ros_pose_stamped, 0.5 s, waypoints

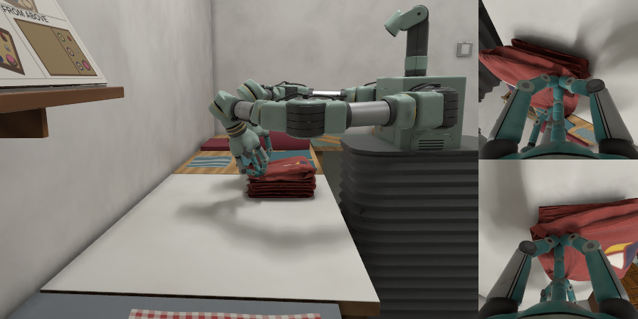R 504 -55 84, -13 9 -99, -81 56 15, 3, tips 0 -7 147, 9 6 147, -8 7 148. L 506 72 83, -40 -28 -87, 71 50 -49, 1, tips 0 9 143, 7 -2 143, -8 -4 143. Base. Camera 501 1302 368, 5 -98 -20, -100 -5 -2
right_pose: {position: {x: 0.5037, y: -0.0553, z: 0.0841}, orientation: {x: 0.462, y: -0.884, z: -0.069, w: 0.035}}
right_gripper: {position: 0.0027}
right_thumb: {thumb_x: 0.0000, thumb_y: -0.0066, thumb_z: 0.1470}
right_index: {index_x: 0.0087, index_y: 0.0062, index_z: 0.1465}
right_middle: {middle_x: -0.0082, middle_y: 0.0069, middle_z: 0.1484}
left_pose: {position: {x: 0.5058, y: 0.0719, z: 0.0828}, orientation: {x: -0.445, y: -0.859, z: 0.225, w: 0.116}}
left_gripper: {position: 0.0009}
left_thumb: {thumb_x: 0.0000, thumb_y: 0.0090, thumb_z: 0.1433}
left_index: {index_x: 0.0066, index_y: -0.0025, index_z: 0.1431}
left_middle: {middle_x: -0.0083, middle_y: -0.0043, middle_z: 0.1433}
base: {forward: 0.0000, left: 0.0000, turn_left: 0.000}

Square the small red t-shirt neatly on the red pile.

right_pose: {position: {x: 0.5066, y: -0.0571, z: 0.0880}, orientation: {x: 0.462, y: -0.884, z: -0.067, w: 0.035}}
right_gripper: {position: 0.0282}
right_thumb: {thumb_x: 0.0000, thumb_y: 0.0171, thumb_z: 0.1315}
right_index: {index_x: -0.0191, index_y: -0.0115, index_z: 0.1240}
right_middle: {middle_x: 0.0235, middle_y: -0.0133, middle_z: 0.1219}
left_pose: {position: {x: 0.5094, y: 0.0715, z: 0.0890}, orientation: {x: -0.445, y: -0.860, z: 0.221, w: 0.114}}
left_gripper: {position: 0.0087}
left_thumb: {thumb_x: 0.0000, thumb_y: -0.0049, thumb_z: 0.1350}
left_index: {index_x: -0.0135, index_y: 0.0079, index_z: 0.1281}
left_middle: {middle_x: 0.0139, middle_y: 0.0077, middle_z: 0.1273}
